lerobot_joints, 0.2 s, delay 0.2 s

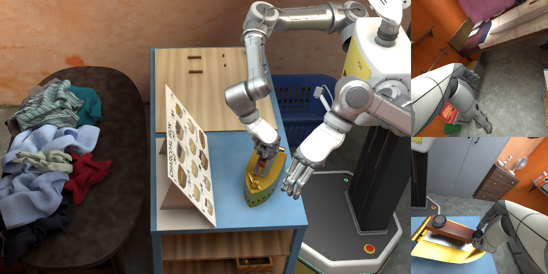R joints 105 9 -79 75 136 -66 -63, 468 257 174, -1 -2 -100, -77 63 -1, 12, tips 15 30 134, 17 68 135, 7 49 68, -11 46 60. L joints 53 117 -24 109 92 -91 57, 460 603 467, 0 0 -100, -77 -64 0, 104, tips 9 10 133, 25 -112 135, 7 -113 135, -11 -113 131. Torso joints 631. Base. Camera 797 1433 1446, -8 -70 -71, -100 8 3
{"right_j1.pos": 105.1, "right_j2.pos": 8.8, "right_j3.pos": -79.2, "right_j4.pos": 74.7, "right_j5.pos": 136.4, "right_j6.pos": -66.0, "right_j7.pos": -63.1, "right_grip.pos": 12, "right_thumb_x.pos": 15.3, "right_thumb_y.pos": 30.3, "right_thumb_z.pos": 133.9, "right_index_x.pos": 17.0, "right_index_y.pos": 68.5, "right_index_z.pos": 135.2, "right_middle_x.pos": 7.4, "right_middle_y.pos": 49.1, "right_middle_z.pos": 67.8, "right_ring_x.pos": -10.8, "right_ring_y.pos": 46.4, "right_ring_z.pos": 60.2, "left_j1.pos": 53.0, "left_j2.pos": 117.2, "left_j3.pos": -23.7, "left_j4.pos": 108.9, "left_j5.pos": 91.7, "left_j6.pos": -90.7, "left_j7.pos": 56.8, "left_grip.pos": 100, "left_thumb_x.pos": 8.8, "left_thumb_y.pos": 9.9, "left_thumb_z.pos": 133.1, "left_index_x.pos": 24.9, "left_index_y.pos": -112.5, "left_index_z.pos": 134.8, "left_middle_x.pos": 6.5, "left_middle_y.pos": -112.6, "left_middle_z.pos": 135.3, "left_ring_x.pos": -11.3, "left_ring_y.pos": -113.2, "left_ring_z.pos": 131.3, "t1.pos": 631.0, "forward.pos": 0.0, "left.pos": 0.0, "turn_left.pos": 0.0}

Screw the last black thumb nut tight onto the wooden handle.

{"right_j1.pos": 105.2, "right_j2.pos": 8.8, "right_j3.pos": -79.2, "right_j4.pos": 74.7, "right_j5.pos": 136.3, "right_j6.pos": -65.9, "right_j7.pos": -63.0, "right_grip.pos": 24, "right_thumb_x.pos": 14.2, "right_thumb_y.pos": 21.7, "right_thumb_z.pos": 133.6, "right_index_x.pos": 16.4, "right_index_y.pos": 78.9, "right_index_z.pos": 135.0, "right_middle_x.pos": 6.9, "right_middle_y.pos": 48.2, "right_middle_z.pos": 75.7, "right_ring_x.pos": -10.8, "right_ring_y.pos": 43.5, "right_ring_z.pos": 68.2, "left_j1.pos": 53.0, "left_j2.pos": 117.3, "left_j3.pos": -23.7, "left_j4.pos": 109.0, "left_j5.pos": 91.7, "left_j6.pos": -90.7, "left_j7.pos": 56.8, "left_grip.pos": 100, "left_thumb_x.pos": 8.8, "left_thumb_y.pos": 9.9, "left_thumb_z.pos": 133.1, "left_index_x.pos": 24.9, "left_index_y.pos": -112.5, "left_index_z.pos": 134.8, "left_middle_x.pos": 6.5, "left_middle_y.pos": -112.6, "left_middle_z.pos": 135.3, "left_ring_x.pos": -11.3, "left_ring_y.pos": -113.2, "left_ring_z.pos": 131.3, "t1.pos": 631.0, "forward.pos": 0.0, "left.pos": -0.1, "turn_left.pos": 0.0}
